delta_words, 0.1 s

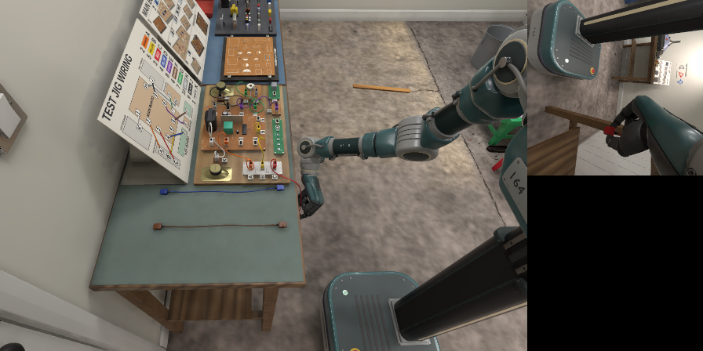R 134 932 494, -55 72 -43, 67 7 -74, 4, tips 14 32 125, 16 58 126, 6 44 68, -10 40 61, -21 40 55. Base. Camera 1550, 1 82 57, 100 -1 0

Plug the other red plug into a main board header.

R tipaway 0 close 4t502516495i503485494m500500497r500501497l500501498 B500500500
